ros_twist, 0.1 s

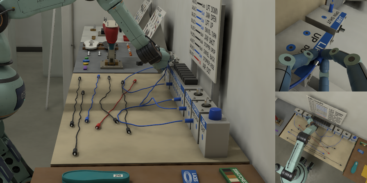R 668 267 896, 41 84 -36, 30 25 92, 9, tips 0 -15 147, 11 3 145, -4 10 143. Base. Camera 401 -1763 1344, 7 96 -28, 100 -6 2

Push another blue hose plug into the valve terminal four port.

twist: {linear: {x: 0.009, y: 0.001, z: -0.006}, angular: {x: 0.00, y: 0.00, z: 0.00}}
gripper: {position: 0.000}
thumb: {thumb_x: 0.000, thumb_y: 0.000, thumb_z: 0.000}
index: {index_x: 0.000, index_y: 0.000, index_z: 0.000}
middle: {middle_x: 0.000, middle_y: 0.000, middle_z: 0.000}
cmd_vel: {linear: {x: 0.000, y: 0.000}, angular: {z: 0.00}}
